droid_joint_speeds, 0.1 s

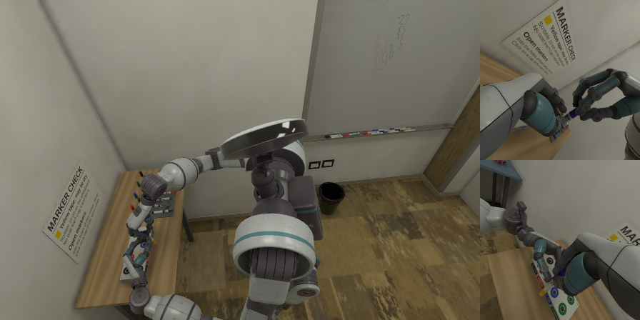R joints 63 35 -50 121 49 -81 18, 608 -7 1026, 3 -3 -100, 69 72 0, 4, tips 22 45 152, 34 66 154, 8 73 154. L joints 23 15 -10 98 100 -54 14, 621 7 969, -23 -97 4, -97 23 -1, 7, tips 21 -45 152, 33 -71 154, 9 -73 154. Torso joints 525. Base. Camera 60 561 2056, 11 -71 -69, -99 -11 -5

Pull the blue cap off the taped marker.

[0.00, -0.01, -0.01, 0.00, -0.01, -0.01, 0.00, 1.00, -0.014, 0.008, 0.003, 0.000, 0.000, 0.000, 0.002, -0.009, -0.002, -0.06, -0.15, 0.03, -0.21, 0.38, -0.03, -0.33, 0.79, 0.000, 0.000, 0.000, 0.000, 0.000, 0.000, 0.000, -0.011, 0.005, 0.000, 0.000, 0.000, 0.00]
